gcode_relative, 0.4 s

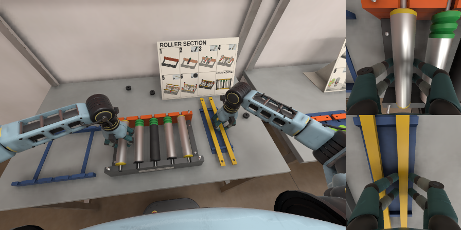R 454 -283 27, 0 0 -100, 0 -100 0, 16, tips 19 -16 131, 19 16 132, -19 17 132, -19 -16 131. L 400 175 70, 0 0 -100, 0 -100 0, 33, tips 18 24 130, 19 -25 131, -19 -24 131, -19 25 131. Base. Camera 126 -8 613, 58 -6 -81, -11 -99 0

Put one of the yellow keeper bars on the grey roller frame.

T1 G91 G1 X0.0 Y0.0 Z0.0 A0.0 B0.0 C0.0 S0.6
T1 M100 (thumb) 0.0 23.4 -13.0
T1 M100 (index) 0.0 -32.3 -20.8
T1 M100 (middle) 0.0 -32.3 -20.8
T1 M100 (ring) 0.0 32.3 -21.7
T2 G91 G1 X0.1 Y-0.6 Z-1.3 A0.0 B0.0 C0.0 S18.3
